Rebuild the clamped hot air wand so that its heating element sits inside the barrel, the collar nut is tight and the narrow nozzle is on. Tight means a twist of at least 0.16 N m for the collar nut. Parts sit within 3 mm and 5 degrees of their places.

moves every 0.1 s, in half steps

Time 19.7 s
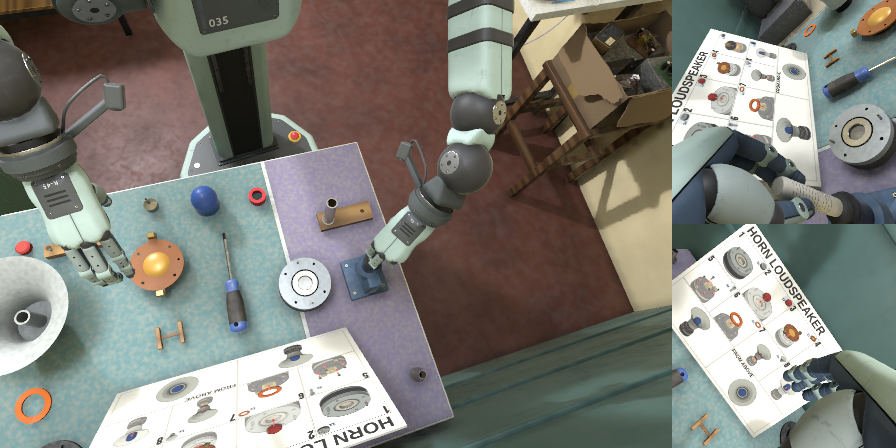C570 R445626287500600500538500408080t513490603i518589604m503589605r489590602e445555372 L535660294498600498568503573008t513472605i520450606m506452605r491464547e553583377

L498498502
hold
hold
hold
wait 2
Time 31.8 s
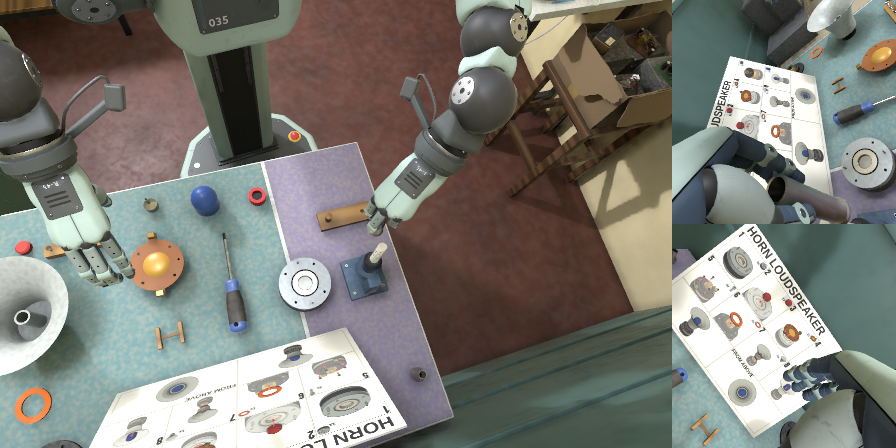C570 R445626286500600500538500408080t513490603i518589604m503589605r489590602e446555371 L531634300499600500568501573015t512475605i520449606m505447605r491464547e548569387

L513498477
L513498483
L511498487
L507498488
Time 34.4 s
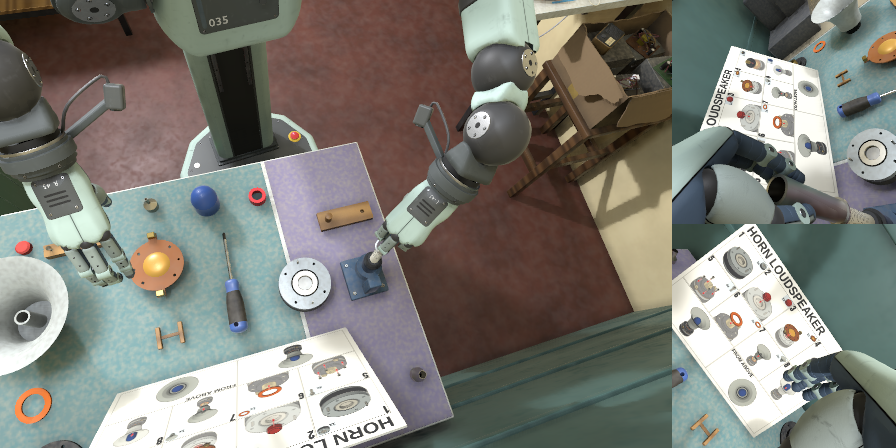C570 R445626286500600500538500408080t513490603i518589604m503589605r489590602e446555372 L535639295497600502568500574015t512475605i520449606m505447605r491464547e550575381

L498512502
L496510502
L496508502
L496508502
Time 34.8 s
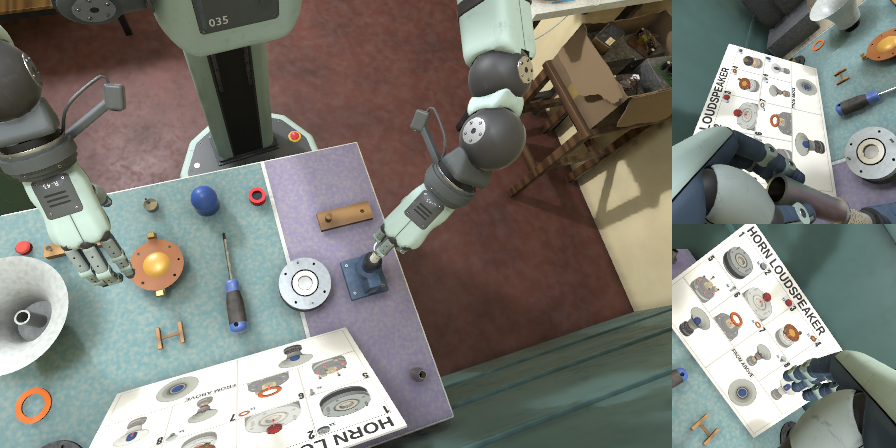C570 R445626286500600500538500408080t513490603i518589604m503589605r489590602e446555372 L534641295497600502568500574015t512475605i520449606m505447605r491464547e550576380

L498510502
L500510502
L500508502
L500508502
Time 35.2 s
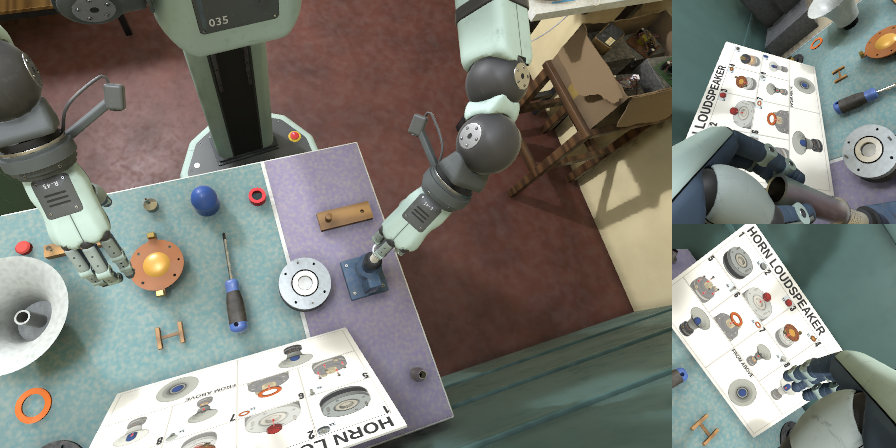C570 R445626286500600500538500408080t513490603i518589604m503589605r489590602e446555372 L534643294497600502568500573015t512475605i520449606m505447605r491464547e550577380

L502510502
L502512504
L500510504
L500508504
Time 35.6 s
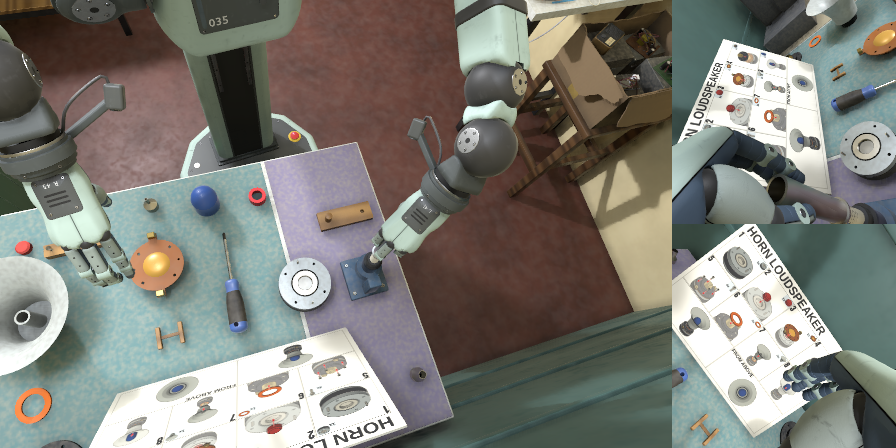C570 R445626286500600500538500408080t513490603i518589604m503589605r489590602e446555372 L535646295497600502568500573015t512475605i520449606m505447605r491464547e551577379

L498508502
L498510502
L498510502
L500510502
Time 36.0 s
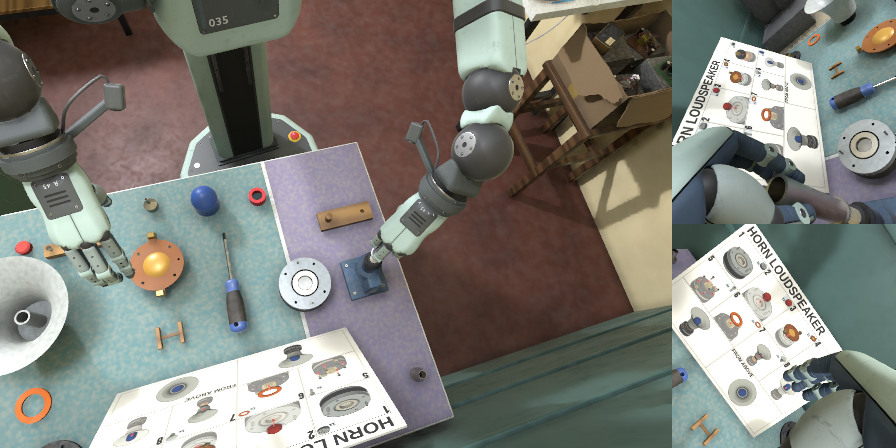C570 R445626286500600500538500408080t513490603i518589604m503589605r489590602e446555372 L535648295497600502568500574015t512475605i520449606m505447605r491464547e551578379

L500510502
L500510502
L500510502
L500510502
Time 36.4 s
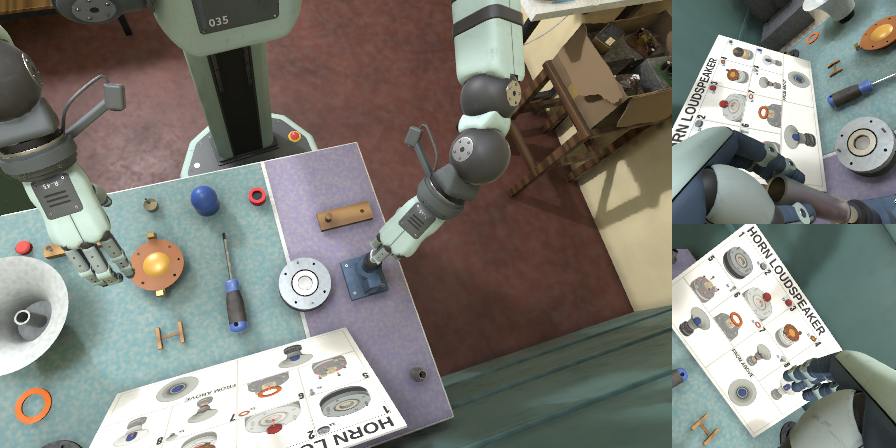C570 R445626286500600500538500408080t513490603i518589604m503589605r489590602e446555372 L535650295497600502568500573015t512475605i520449606m505447605r491464547e551579378

L500510502
L500510502
L500510502
L498510502
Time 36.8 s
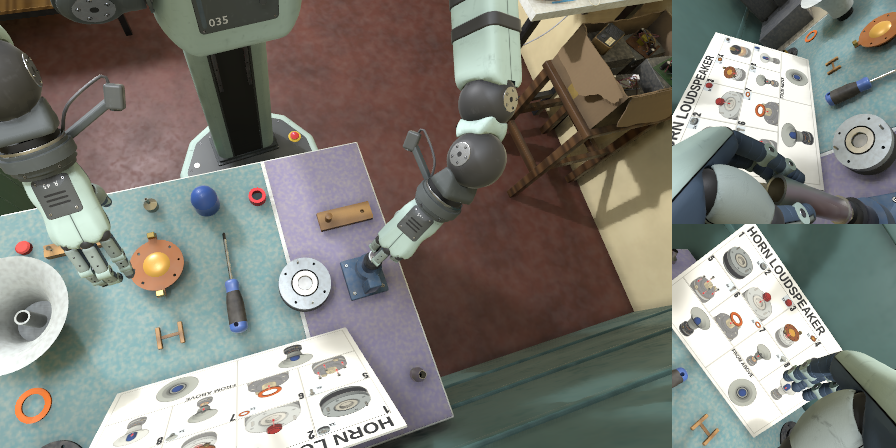C570 R445626286500600500538500408080t513490603i518589604m503589605r489590602e446555372 L535653294497600502568500573015t512475605i520449606m505447605r491464547e551580377

L498510500
L500510500
L500510502
L498510502
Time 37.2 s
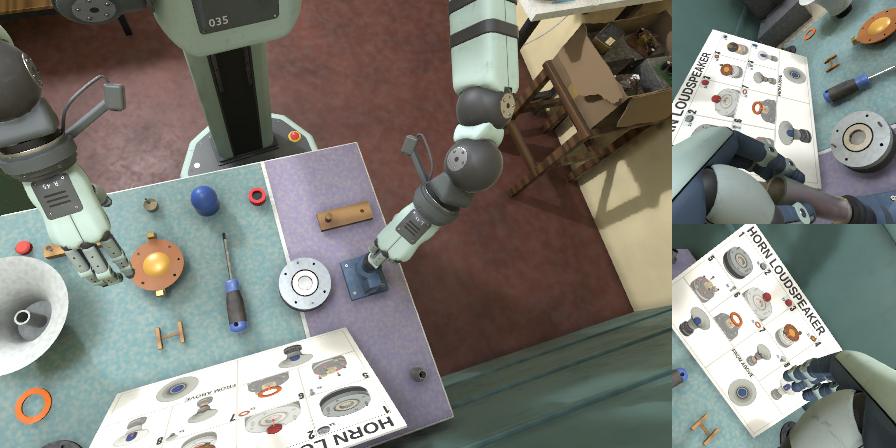C570 R445626286500600500538500408080t513490603i518589604m503589605r489590602e446555372 L535655294497600502568500573015t512475605i520449606m505447605r491464547e551581377

L498508502
L500506502
L500506502i499509497m500505498
L500498502t502486496i499510496m500506497
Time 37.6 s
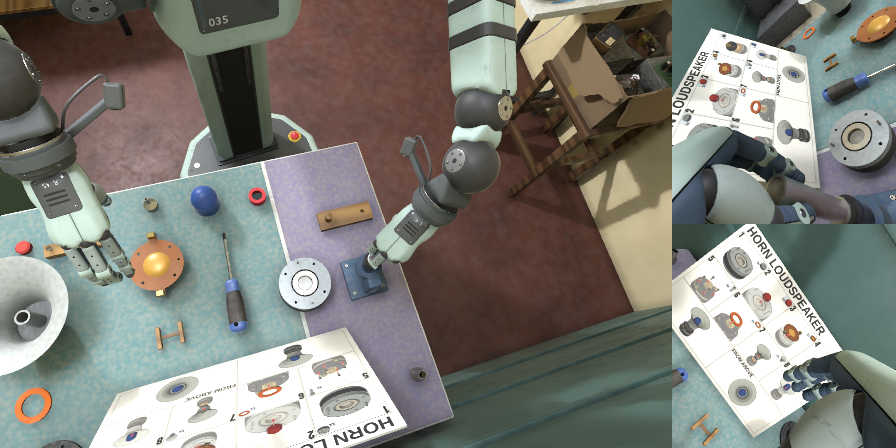C570 R445626287500600500538500408080t513490603i518589604m503589605r489590602e446555372 L535656294497600502568501573015t512475605i520449606m505448605r491464547e552582376

Lt502485495
hold
hold
Lt502485496
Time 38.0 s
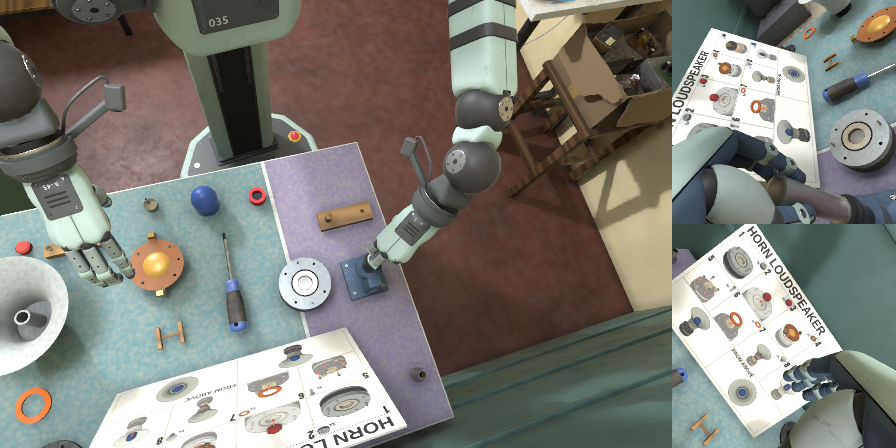C570 R445626286500600500538500408080t513490603i518589604m503589605r489590602e446555371 L535656294497600502568500573014t512475605i521450606m505448605r491464547e552582376

hold
Lt502486496i498508497
Lt501494498i499504499m500502499
L498500502t500500499i500499500m500499500
Lt500501500
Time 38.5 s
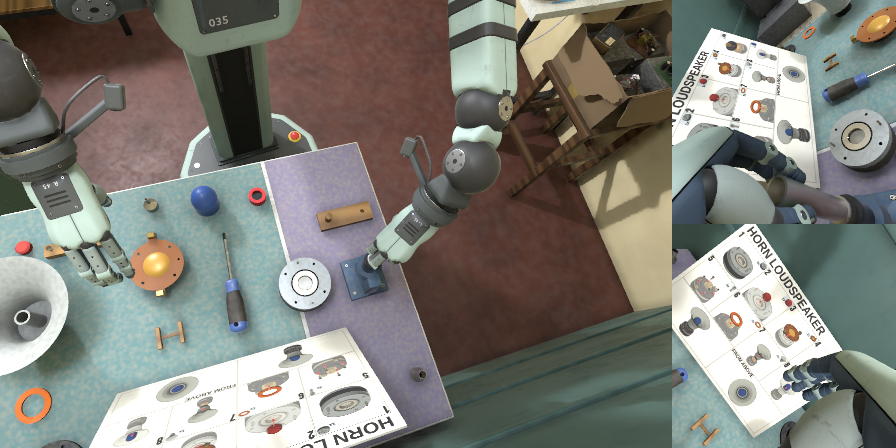C570 R445626286500600500538500408080t513490603i518589604m503589605r489590602e446555371 L535656294497600502568500574016t512476605i521449606m505447605r491464547e551582376

Li500499500m500499500
Lt500501500i500499500m500499500
Lt500501500i500498500m500498500
Lt501505500i500493500m500494500r500501501
Lt501507499i499490499m500491500r500501504
Lt501509500i499489500m500489501r500502505
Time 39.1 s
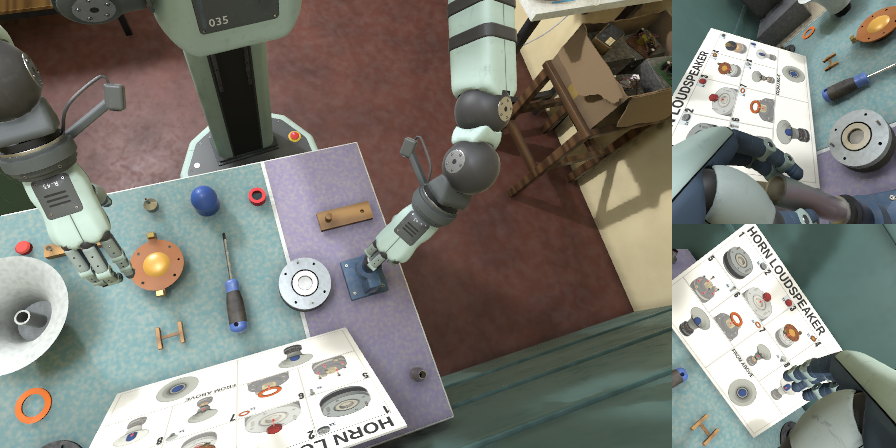C570 R445626286500600500538500408080t513490603i518589604m503589605r489590602e446555372 L535657294497600502568500573027t512481605i521442606m505441605r491465548e551582376

Lt500506500m500493501r500502505
Li499496500m500497500r500501505
Lt500501500
hold
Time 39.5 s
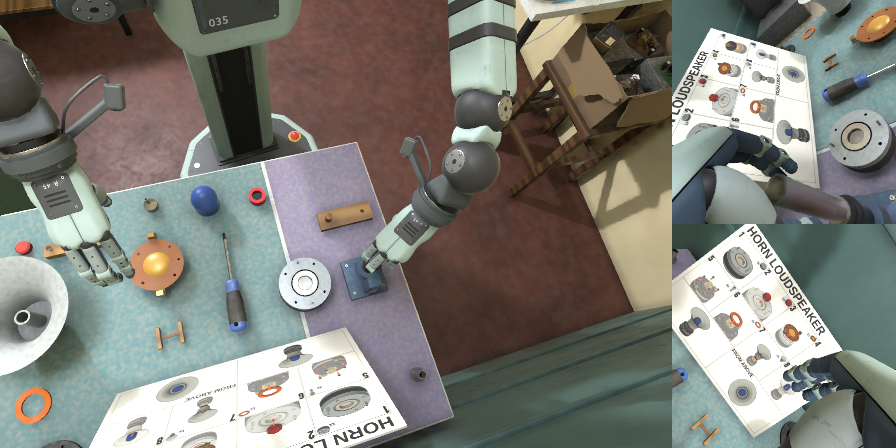C570 R445626286500600500538500408080t513490603i518589604m503589605r489590602e446555372 L535657294497600502568500573039t512486605i520435605m505435605r491467555e551582376

hold
hold
L498494502t500501500
R498500504500498500500 L498492504i500499500m500499500
R498500506500496500500 L498486504
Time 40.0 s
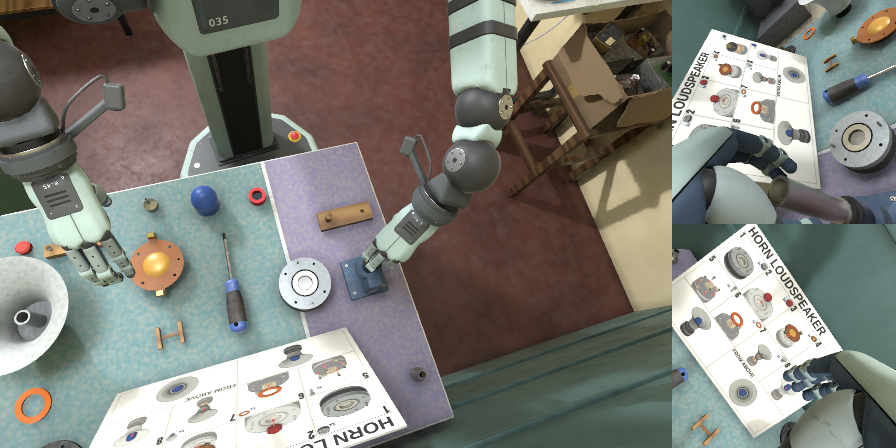C570 R445626287500600500539500408080t513490603i518589604m503589605r489590602e445555371 L535656294497600502568500573040t512487605i520434605m505435605r491467555e551581376

R496502506500496500500 L500484504t500501500
R496504508500494500500 L500478504i500499500m500499500
R496504508500492500500 L498476504t500502500i500499500m500499500
R496504508500490500500 L498470502
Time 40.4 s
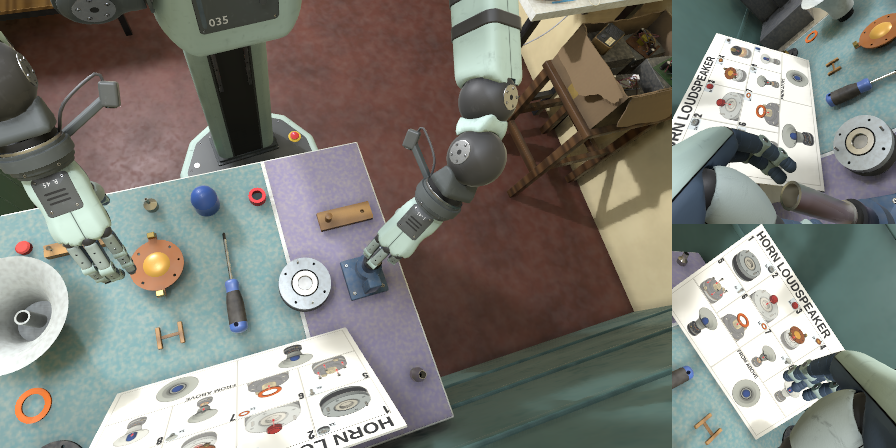C570 R444627288500600500543500410080t513490603i518589604m503589605r489590602e444555371 L535651295497600502568500574042t512488605i520434605m505433605r491467555e551579378

R493506510500490500500 L498466500i500499500m500499500
R491506510500488500500 L496462500i500499500m500499500
R491508512498486500500 L494462506500498500500t500501500i500498500m500498500
R493510514500484500500 L485466513502492502500i500499500m500499500
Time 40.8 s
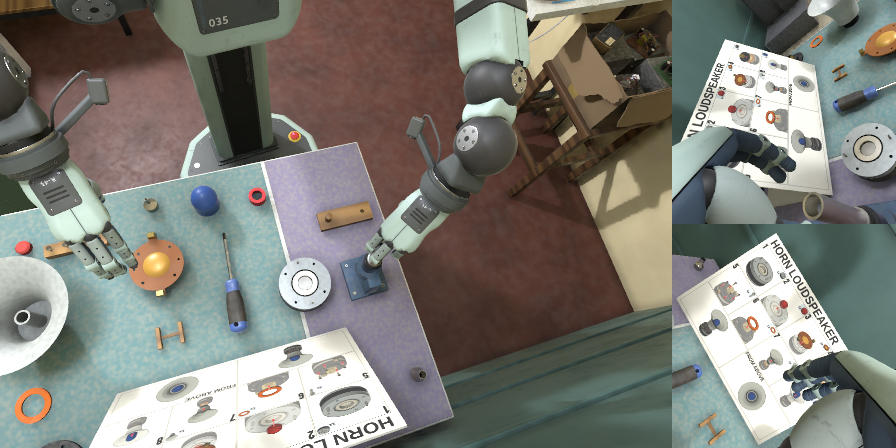C570 R443629289500600500551500414080t513490603i518589604m503589605r489590602e442554370 L534644295497600502567500574045t512489605i520432605m506432605r491467555e550577380

R493510516500482500500 L475476521502486504500t500501500i500499500m500499500
R491512516500480500500 L462490530504480506500i500499500
R491512518500480498500 L456500539504476506500t500502500m500499500
R489512517500480500500 L450504541504472506500i500499500
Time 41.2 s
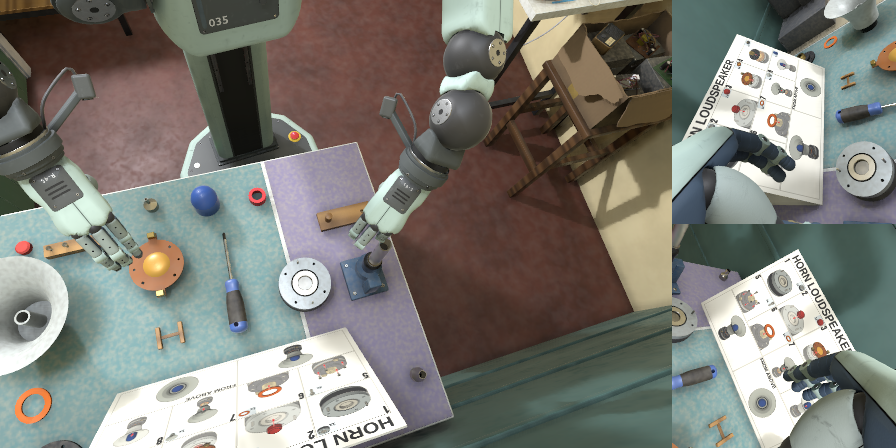C570 R441632292500600500563500422080t513490603i518589604m503589605r489590602e438553368 L526642301492600504555501584047t512490605i520431605m506431605r491467555e548570385

R489512517500480500500 L448502541506472508500i500499500m500498500
R489512517500480500500 L448504541506472508500i500499500
R491514518500480500500 L452506539506472508500i500498500
R491514518500480500500 L452512535504472508500i500499500
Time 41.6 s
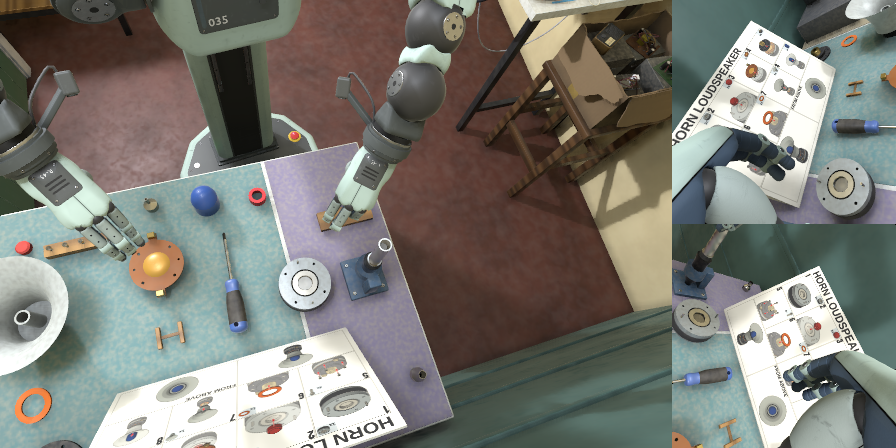C570 R439635296500600500574500432080t513490603i518589604m503589605r489590602e434553366 L515644309485599505536501593049t512491605i520430605m506430605r491467555e545564391

R491514516500480500500 L454520533503474510500t500501500i500499500m500499500
R491514516500480500500 L456530531501476514500i500499500
R489516515500480500500 L462538532499478516500t500502500m500499500
R489516519500480500500e495508476 L464542532499478518500i500499500
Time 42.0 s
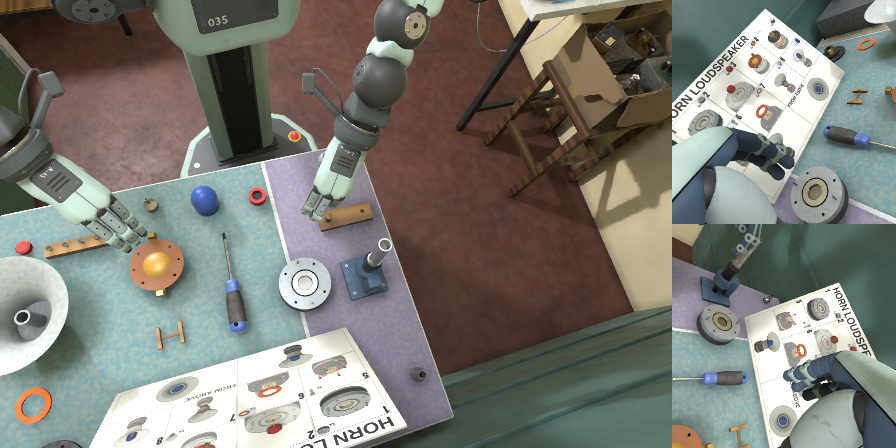C570 R437638298500600500583500444080t513490603i518589604m503589605r489590602e429553362 L506650315475597502519503598051t512492605i520429605m506429605r491467555e544563392

R489516521500480500500e508510474 L466544532501478518500i500499500m500499500
R491516523500480500500 L466544532501476518500
R489516525500480500500 L464544530499476518500
R486520527500480500500 L462546532499478518500
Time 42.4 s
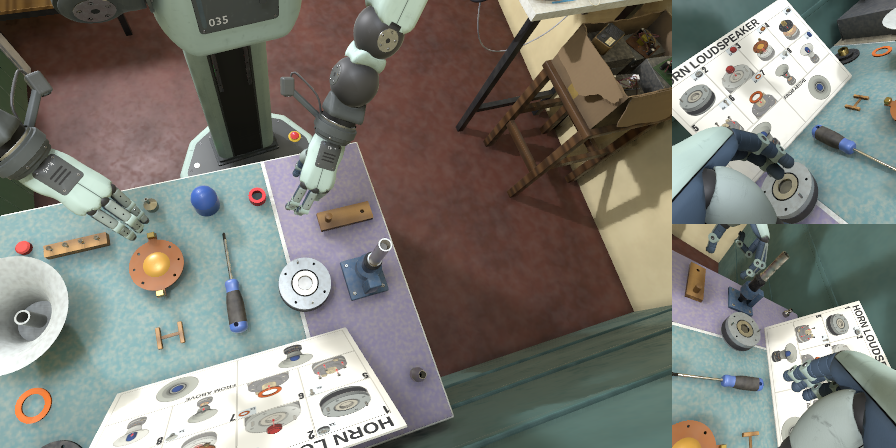C570 R434642303500600500590500456080t513490603i518589604m503589605r489590602e429554359 L498660320462593497502504600052t512493605i520428605m506428605r491467555e545566389

R486522527500480500500 L464546532499478518500
R484522529500480500500 L466544530499478518500
R484522531500480500500 L468542530499478518500
R484522533500482500500 L466542530499478518500
